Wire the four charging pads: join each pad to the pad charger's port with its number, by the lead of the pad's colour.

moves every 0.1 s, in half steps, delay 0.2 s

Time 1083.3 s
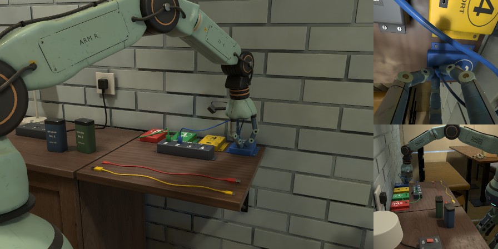C515 R545582492513599508571485569012t500488647i515507649m490506647e479489431

R500494503495506506500
R502494501494506508500t500500499
R501494498494504508500i500500501
R500496500494504508500
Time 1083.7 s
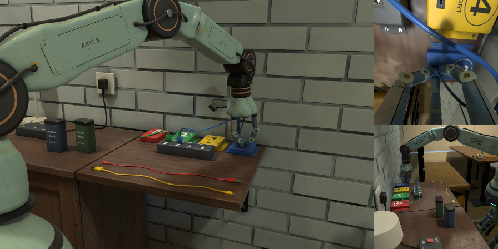C515 R545581492509600504574490567012t500488648i515507648m490506647e481494432

R500496500495506506500
R500498500496504505500
R500498500498502503500
hold
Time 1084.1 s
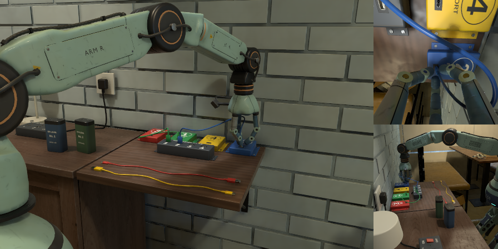C515 R545580492504600500577497564012t500488647i516507649m490506647e483500433

hold
hold
Rt500505500i491497498m503498500
hold
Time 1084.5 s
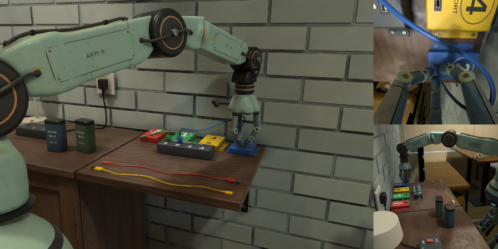C515 R545580492502600499577498564012t500488647i516507649m490506647e483501433

Rt500504500
Rt500503499i492496497m502499500
Rt500503498i489494495
Rt500504497i488493493
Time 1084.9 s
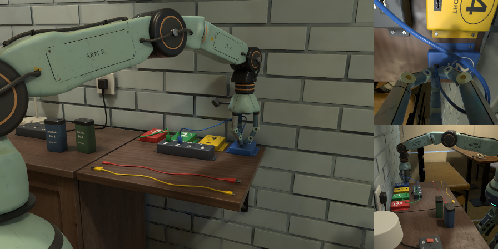C515 R545580492503600499577498564004t500491648i511506648m492504647e483501433

Rt500505496i488492493
Rt500507496i489491493
R500498500t500508496i490490493m502500499
hold
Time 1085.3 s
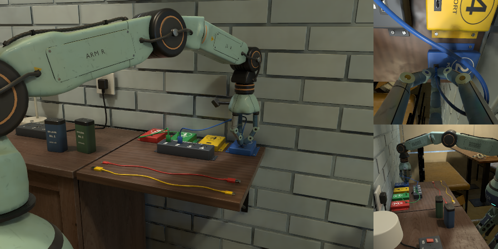C515 R545580492503600499577498564003t500490647i508506648m492504647e483501433

hold
hold
R500500500500494500500t500502500i499497499m501500500
R502498501502486501500t500503500i498495498
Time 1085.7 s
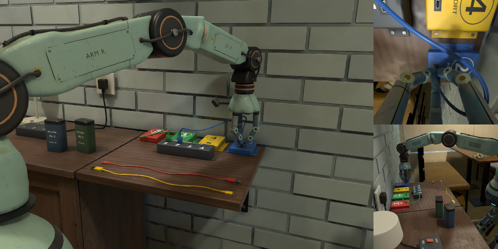C515 R545580492503600499577498564003t500491647i508506648m493504647e483501433

R502498501503482502500t500504500i497494497
R500498500503484502500t500506498i495492494m501499499
Rt500507497i493491493
Rt500508495i491489492m500499499
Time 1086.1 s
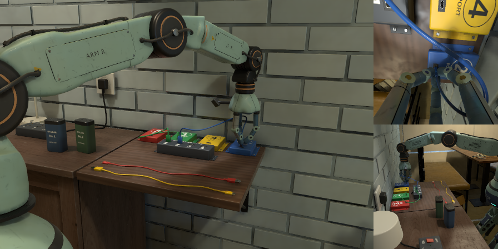C515 R545580492501600501570498571003t500491648i509506648m493505647e483501432

R500500500499498502500
hold
R501500498500500500500
hold
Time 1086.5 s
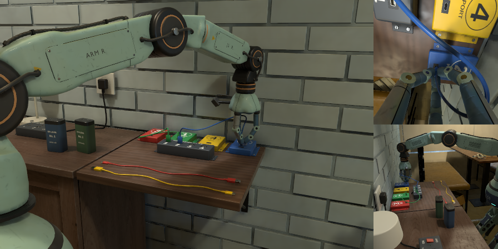C515 R545579492501600501568499573003t500491647i509505647m493504646e483501432

R500500500t500502499i495498500
Ri493496500
Rt500504498i491495499
Rt500505498i489492496m500500501
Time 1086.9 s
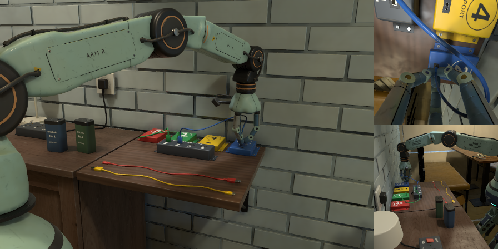C515 R545579492501600501568499573003t500491647i509506648m493504646e483501432

Rt500507497i489491493m501500501
Rt500508496i493491494
hold
hold
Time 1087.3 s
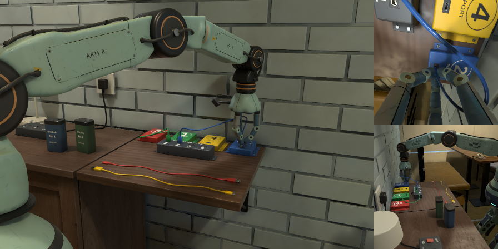C515 R545579492501600501568499573003t500490647i507506649m492504647e483501432

hold
Rt500505497i498496496m501499498
Rt500508496m501499497
Rt500510495m501499497
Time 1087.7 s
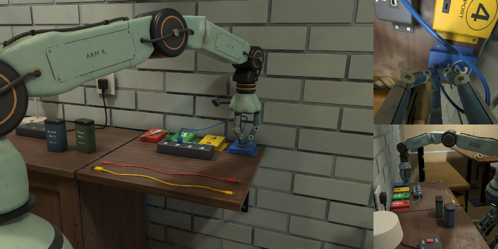C515 R545579492501600501568499573003t500491647i508506649m493504648e483501432

Rt500511494m501499497
Rt500512494m502498498
Ri497495496m501498500
hold
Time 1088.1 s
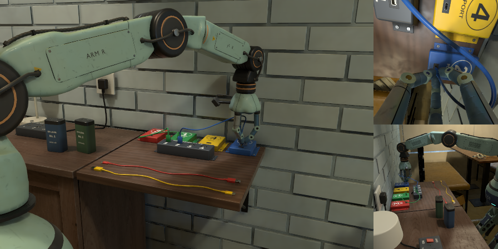C515 R545579492501600501568499573003t500494645i510508648m493505645e483501432

hold
hold
R500502500503504500500
R500502497506510499500
